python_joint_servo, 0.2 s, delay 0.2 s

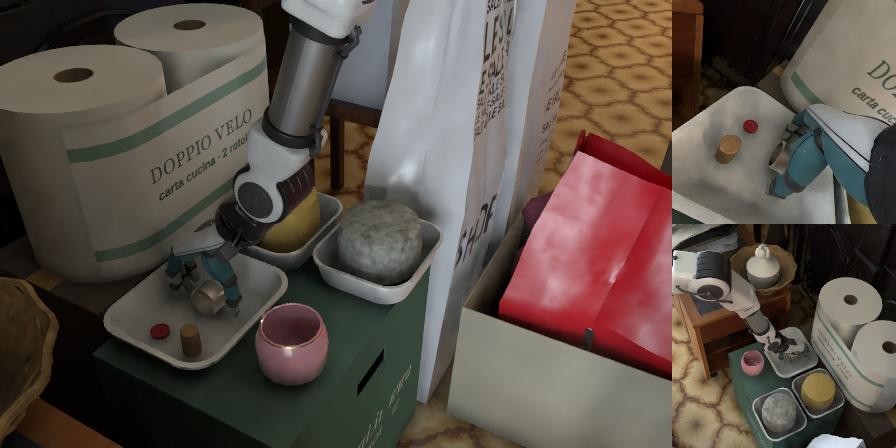R joints 22 95 8 67 -25 -18 2, 937 -247 409, 0 1 -100, 100 0 0, 70, tips 15 4 124, 21 89 126, 4 89 125, -12 90 122. Camera 452 239 1001, 41 -71 -58, -87 -50 0
arm.servo_j([0.378, 1.665, 0.136, 1.163, -0.442, -0.310, 0.030])
arm.gripper.move(0.070)
arm.move_thumb(0.015, 0.004, 0.124)
arm.move_index(0.021, 0.089, 0.126)
arm.move_middle(0.004, 0.089, 0.125)
arm.move_ring(-0.012, 0.090, 0.122)

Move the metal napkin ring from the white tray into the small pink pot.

arm.servo_j([0.377, 1.664, 0.135, 1.164, -0.440, -0.313, 0.029])
arm.gripper.move(0.060)
arm.move_thumb(0.015, 0.010, 0.124)
arm.move_index(0.021, 0.086, 0.126)
arm.move_middle(0.004, 0.084, 0.125)
arm.move_ring(-0.012, 0.085, 0.122)
